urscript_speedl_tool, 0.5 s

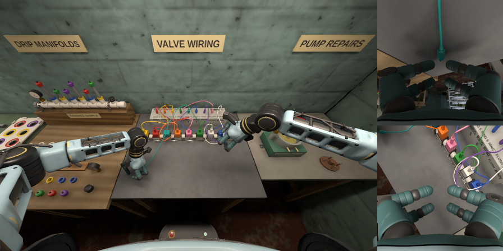R 146 458 323, -43 87 25, 51 0 86, 21, tips 19 -19 109, 19 19 109, -19 20 109, -19 -19 109. L -263 616 219, -24 90 -37, 83 0 -55, 16, tips 19 16 109, 19 -16 109, -19 -16 109, -19 16 109. Base. Head 0 49. Camera 650, 0 75 66, 100 0 0

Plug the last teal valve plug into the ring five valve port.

speedl(in_tool([0.000, 0.000, 0.000, 0.00, 0.00, 0.00]), a=5) # right
rq_move(206) # right
set_thumb([0.000, 0.000, 0.000]) # right
set_index([0.000, 0.000, 0.000]) # right
set_middle([0.000, 0.000, 0.000]) # right
set_ring([0.000, 0.000, 0.000]) # right
speedl(in_tool([0.035, 0.002, 0.042, -0.01, 0.01, -0.02]), a=5) # left
rq_move(218) # left
set_thumb([0.000, 0.000, 0.000]) # left
set_index([0.000, 0.000, 0.000]) # left
set_middle([0.000, 0.000, 0.000]) # left
set_ring([0.000, 0.000, 0.000]) # left
set_base([0.000, 0.000, 0.000])
set_head([0.00, 0.00])
